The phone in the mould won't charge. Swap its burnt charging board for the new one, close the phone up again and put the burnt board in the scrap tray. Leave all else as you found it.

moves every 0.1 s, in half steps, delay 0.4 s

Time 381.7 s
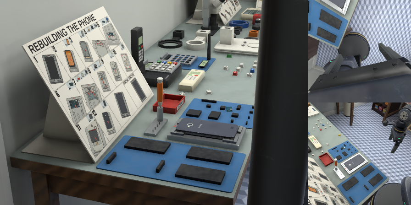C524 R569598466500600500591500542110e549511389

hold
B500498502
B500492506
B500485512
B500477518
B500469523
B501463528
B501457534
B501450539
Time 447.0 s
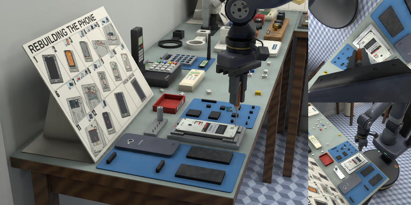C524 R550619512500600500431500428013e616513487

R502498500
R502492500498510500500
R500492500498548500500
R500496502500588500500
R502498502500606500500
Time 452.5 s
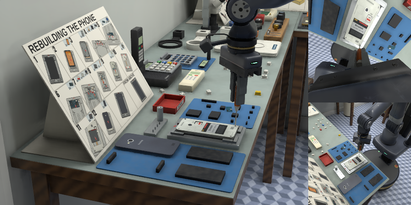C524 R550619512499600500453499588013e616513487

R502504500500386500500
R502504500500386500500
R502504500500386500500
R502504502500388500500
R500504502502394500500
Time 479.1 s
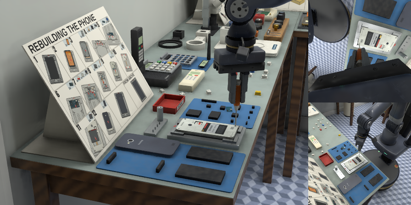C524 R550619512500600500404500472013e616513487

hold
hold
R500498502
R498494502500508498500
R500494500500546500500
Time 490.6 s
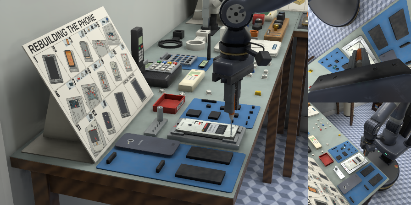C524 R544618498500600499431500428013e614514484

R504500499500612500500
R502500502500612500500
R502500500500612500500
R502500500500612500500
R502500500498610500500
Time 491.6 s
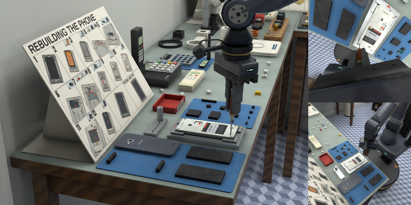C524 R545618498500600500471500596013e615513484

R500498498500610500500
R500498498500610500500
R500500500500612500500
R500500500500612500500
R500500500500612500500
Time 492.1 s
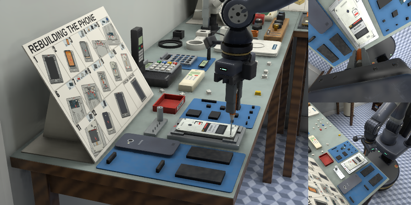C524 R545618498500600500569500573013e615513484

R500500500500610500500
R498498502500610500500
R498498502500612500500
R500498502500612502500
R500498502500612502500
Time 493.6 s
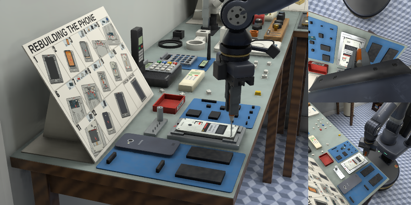C524 R544619498500600501533501406013e614513484

R504504499500386500500
R504504501500386498500
R504504501500386498500
R504504501500386498500
R504504501500386500500
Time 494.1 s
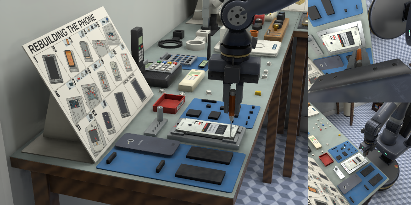C524 R545619498500600501598501481013e614513484

R502504502500386500500
R502504502502388498500
R502504502502386498500
R503504504500386500500
R503504504500386500500
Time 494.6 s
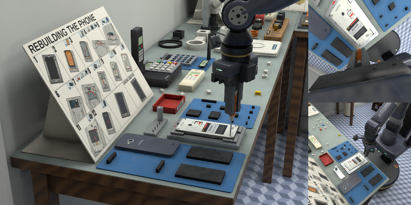C524 R545619498499600500565501576013e614513484

R500504502502386500500
R500504502502386500500
R500504502502388500500
R500504502500386500500
R500504502500386500500
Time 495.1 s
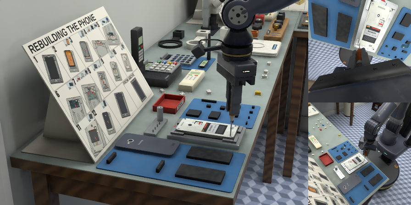C524 R545619498499600499467500595013e614513484

R500504502500388500500
R498504502502386502500
R498504502502386502500
R500504500500386500500
R500504500500386500500
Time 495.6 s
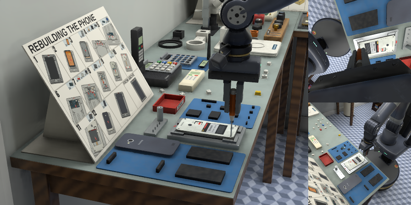C524 R545619498500600499402500519013e614514484

R500504500500394502500
R500504500500432500500
hold
R502504500500494500500
hold
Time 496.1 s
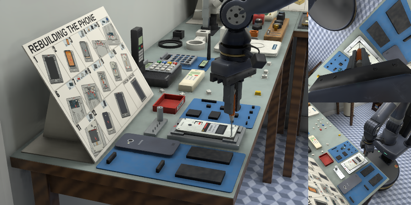C524 R544619498500600500434500425013e613514484

hold
hold
hold
hold
hold
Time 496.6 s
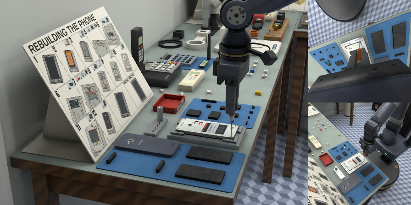C524 R544619498500600500459500409013e613514484

hold
hold
hold
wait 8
R500498500
R500494500500508500500
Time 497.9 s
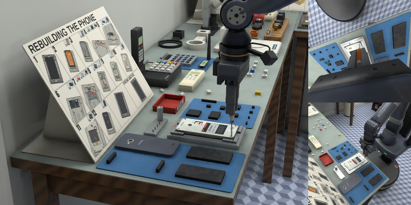C524 R544619498500600500459500409013e613514484

R500494502500546500500
R502496502500586500500
R502498502500606500500
R502500502500612500500
R503500504500612500500
R504500501500612500500
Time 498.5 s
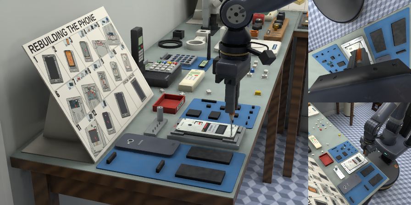C524 R544618498500600500446500416013e614514484

R504498499500610500500
R504498499500610500500
R504500499500610500500
R502500500500612500500
R502498498500612500500
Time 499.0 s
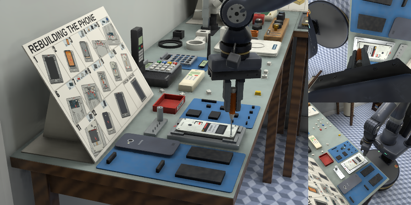C524 R545618499500600500400500503013e614513484

R502498498500612500500
R502498500498610500500
R502500500498612500500
R500500500500610500500
R500500498500612500500
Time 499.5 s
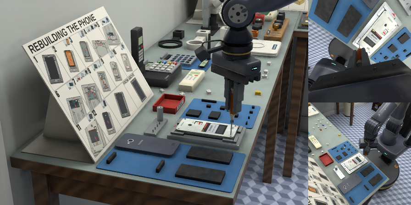C524 R545618498500600500452500588013e615513484

R500500498500610500500
R500500498500610500500
R500498500500612500500
R500498500500612500500
R500500500500610500500
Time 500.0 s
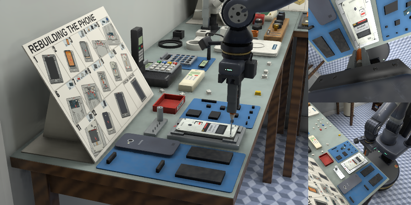C524 R545618498500600500552500586013e615513484

R498500502500612500500
R498500502500612502500
R500500502500612502500
R500498500500612500500
R498498502500612500500
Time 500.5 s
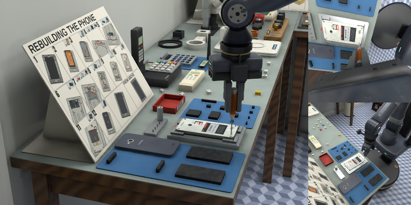C524 R545618497500600500600500498013e614513484

R500500502500610500500
R500500502500604500500
R500504502500566500500
R500510502500516500500
R502508500500458500500
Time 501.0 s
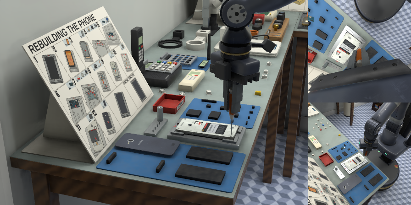C524 R544618498500600500549500413013e614513484

R502504500500412500500
R502504500500392500500
R504504499500386500500
R504504499500386500500
R504504499500384500500
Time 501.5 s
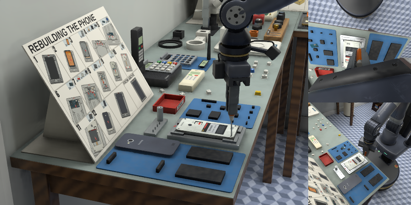C524 R544619498500600500514500401013e613514484

R504504499500386500500
R504504499500388500500
R504504499500388498500
R504504501500388498500
R504504501500386498500
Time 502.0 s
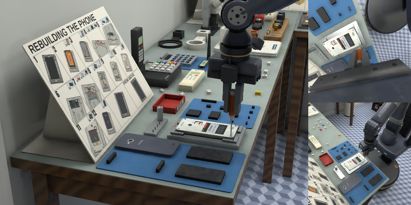C524 R545619498500600500592500462013e614513484

R504504501500386500500
R505504503500388500500
R505504503500386498500
R503504504502386498500
R502504502502388500500
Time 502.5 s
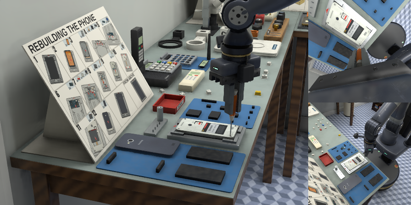C524 R545619498499600500579500561013e614513484

R502504502502386500500
R500504502502386500500
R500504502502386498500
R500504502502386500500
R500504502500386500500
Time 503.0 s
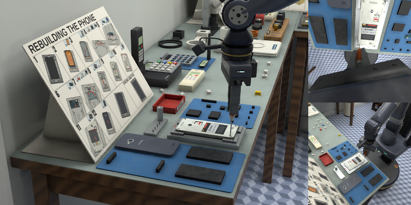C524 R545619498499600500488500599013e614513484

R500504502500386500500
R500504502500386500500
R500504502502388500500
R500504500502386500500
R500504500500386500500
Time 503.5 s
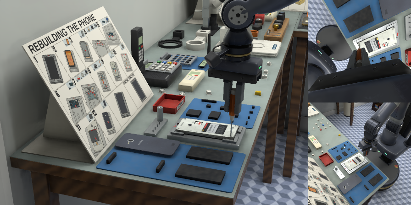C524 R545619498499600500408500539013e614513484

R500504500500388500500
R500504500500394500500
R500504500500432500500
hold
hold
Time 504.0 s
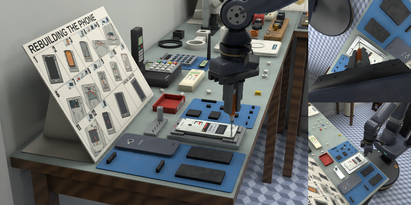C524 R545619499500600500420500440013e614514484

hold
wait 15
R500498500
R500494502500506500500
R500494502500544500500
R502496502500586500500
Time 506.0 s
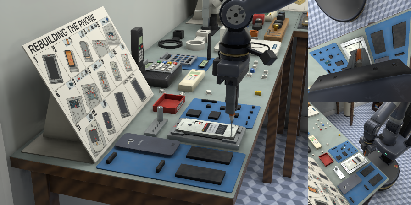C524 R544619498500600500459500409013e613514484

R502498502500606500500
R502498502500610500500
R504500501500610500500
R504500499500612500500
R504500499500612500500
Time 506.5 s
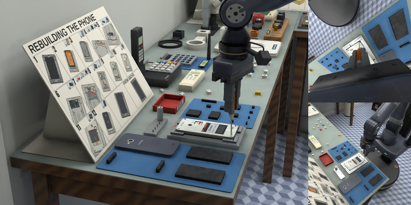C524 R544618499500600500431500427013e614514484

R504500501500612500500
R502500502500612500500
R502500500500610500500
R502500498500610500500
R504498497500612500500
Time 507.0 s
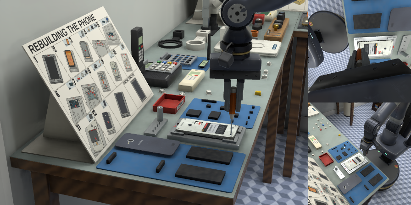C524 R545618499500600500403500523013e615513484

R504498497498612500500
R502500498498610500500
R500500500500610500500
R500498498500610500500
R500498498500612500500
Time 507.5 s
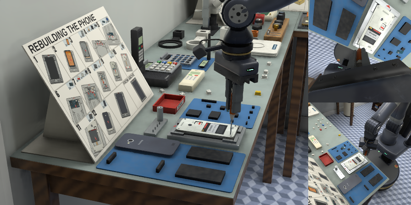C524 R546618498500600501471499596013e615513484

R500498498500612500500
R500500500500612500500
R500500500498612500500
R498500500498610500500
R498500500500610500500
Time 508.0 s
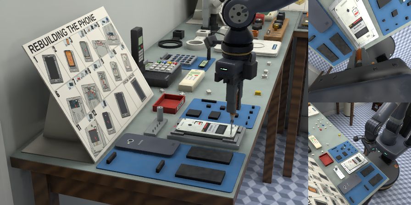C524 R545618498500600500568500573013e615513484

R498500500502610500500
R498498502500612500500
R500498502500610502500
R500498502500610500500
R500498502500610500500
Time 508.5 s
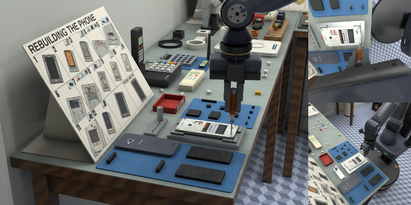C524 R545618497500600500597500477013e614513484

R499500504500604500500
R500506502500566500500
R500510502500516500500
R502506500500458500500
R502504500500412500500
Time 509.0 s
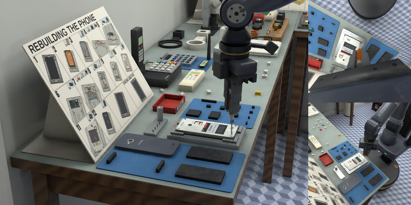C524 R544618498500600500530500405013e614513484

R502504500500390502500
R504504499500386500500
R504504499500388500500
R504504499500386500500
R504504499500386500500
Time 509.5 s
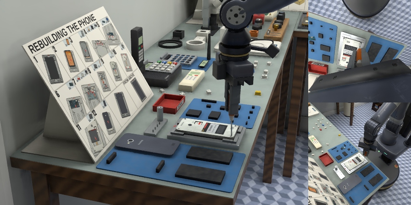C524 R544619498500600500533500405013e613514484

R504504499500386500500
R504504499500386500500
R502504500500388500500
R502504502500386500500
R502504502500386498500
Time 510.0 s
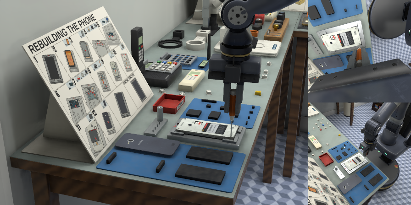C524 R545619497500600500598500481013e614513484

R502504502500386500500
R502504502500388500500
R502504502500386500500
R502504502500386500500
R502504502500386500500
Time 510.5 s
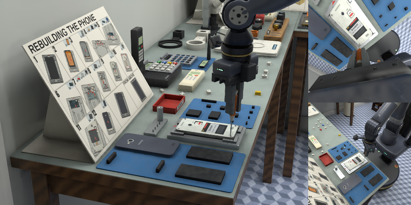C524 R545619498500600500565500576013e614513484

R501504504500388498500
R500504502500386498500
R500504502502386500500
R500504500502386500500
R500504500500388500500
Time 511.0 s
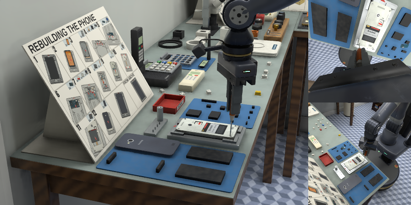C524 R545619498499600500467500594013e615513484

R500504500500386500500
R500504500500386500500
R500504500500386500500
R500504500500386500500
R500504500500386500500
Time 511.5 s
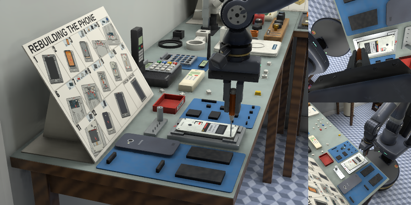C524 R545619499500600500402500519013e614513484

R500504500500394500500
R500504500500434500500
R500504500502474500500
hold
hold
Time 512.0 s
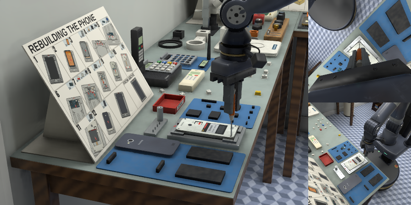C524 R544619498500600500435500424013e613514484

R502498502
R502494502500508502500
R502494502500546502500
R502496502498588500500
R502500502498606500500
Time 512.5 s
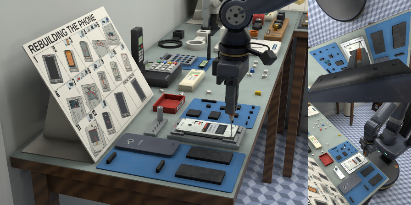C524 R544619498500600500459500409013e613514484

R502500502500610500500
R502498502500610500500
R504498501500610500500
R504500501500610498500
R504500501500612498500
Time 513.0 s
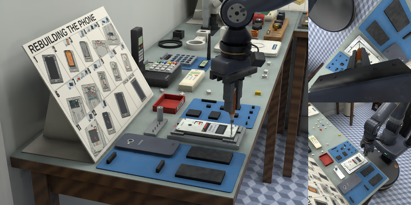C524 R545618499499600500417499444013e614513484

R502500500500612500500
R504498497500610500500
R502498498500610500500
R502500500500610500500
R502500500500612500500
